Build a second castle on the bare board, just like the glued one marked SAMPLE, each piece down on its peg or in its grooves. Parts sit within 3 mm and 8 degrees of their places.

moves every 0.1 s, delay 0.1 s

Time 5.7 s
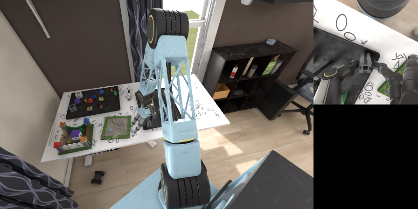C545 R485713419500600500417500444028t500472675i530619662m500523677r470619662e510538380

Rt500501500i500505495m500499500r500505495
Rt500505498i500503498m500492497r500503498
Rt500510496i500496503m500485494r500496503
Rt500511496i500493506m500484494r500493506
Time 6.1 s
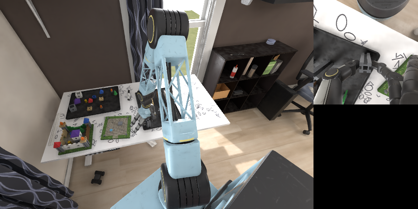C545 R485713419500600500417500444024t500474675i530621661m500521677r470621661e510538380

Ri500492506m500484494r500492506
Rt500511497i500492506m500482494r500492506
Ri500492505r500492505
Ri500493505m500483494r500493505
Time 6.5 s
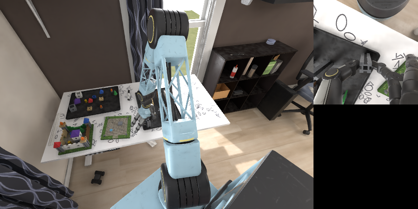C545 R485714419500600500417500444022t500475675i530611668m500520677r470611668e510539380

Ri500494504r500494504
hold
Ri500500499r500500499
Ri500500499r500500499
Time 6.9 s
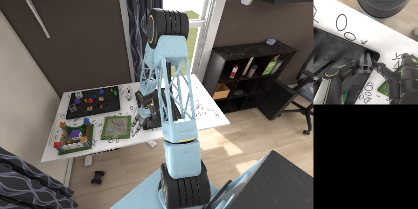C545 R485713419500600500417500444022t500475675i530604672m500520677r470604672e510538380

Ri500498501r500498501
Ri500494503r500494503
R500497500
R499492500
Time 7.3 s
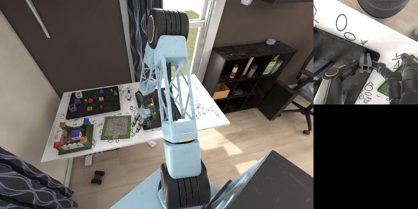C545 R485713419500600500417500444022t500475675i530601674m500520677r470601674e511538379

R499486500i500496502r500496502
R498480500
R492478502500498500500
R482477504500496500500
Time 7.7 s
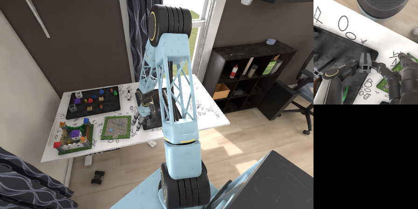C545 R484707419500600500417500444022t500475675i530597676m500520677r470597676e512533375

R470483506499492500500
R461491508499488499500
R458498509500485499500
R459500508500484500500
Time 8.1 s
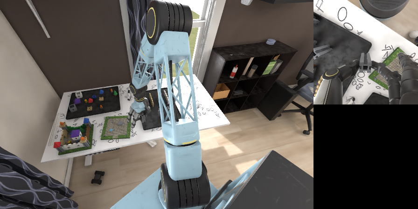C545 R470701422500600500426500432022t500475675i530596676m500520677r470596676e507534375

R461499507500484501500
R464499507500484500500
R465499507500484500500
R466500507500484501500
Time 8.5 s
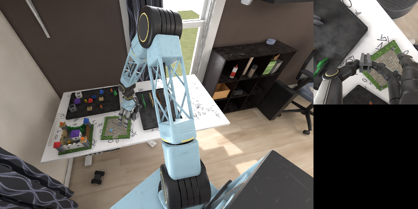C545 R454700426501600499445500416022t500475675i530596676m500520677r470596676e502539378

R467499507500484501500
R467499506500484500500
R466499506501484500500
R465500506500484500500
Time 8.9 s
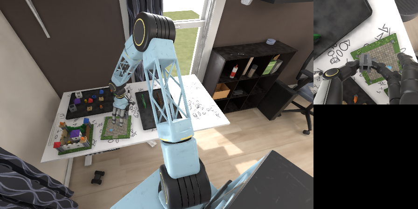C545 R439700428501600499467499406022t500475675i530596676m500520677r470596676e497544382

R463500507500484500500
R461501508500484501500
R459500508500484501500
R458499508500485500500
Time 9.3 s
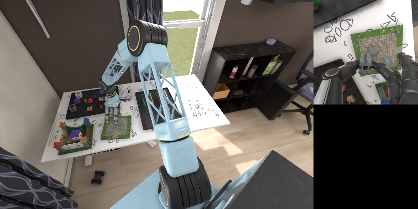C545 R423700432501600499491499400022t500475675i530596676m500520677r470596676e491552387

R459501508501488500500
R462504507501492501500
R473509506
R483514504500499500500
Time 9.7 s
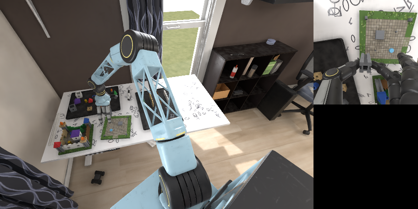C545 R406701435501600499507499400022t500475675i530596676m500520677r470596676e483561390

R491515502
R497512500
R501507500
hold
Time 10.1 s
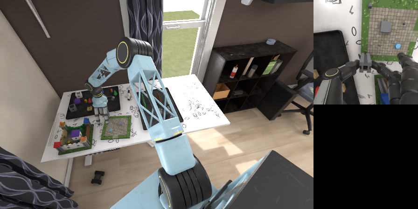C545 R402707435501600499507499400022t500475675i530596676m500520677r470596676e480565391

hold
hold
R500500498
R499500497
R499500496500500499500
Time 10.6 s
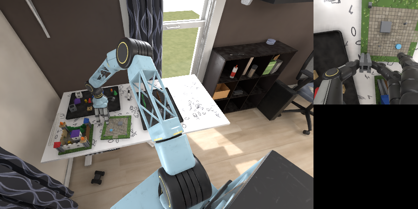C545 R403708435501600499507499400022t500475675i530596676m500520677r470596676e480565391

R499500496
hold
hold
R500500500
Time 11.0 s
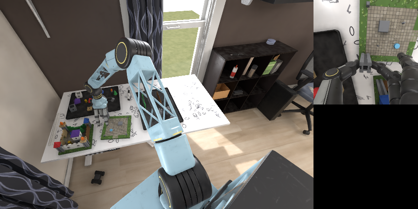C545 R402708434502600499507499400022t500475675i530596676m500520677r470596676e479565390

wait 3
R500501500
R500503500
R500505500
R500505500
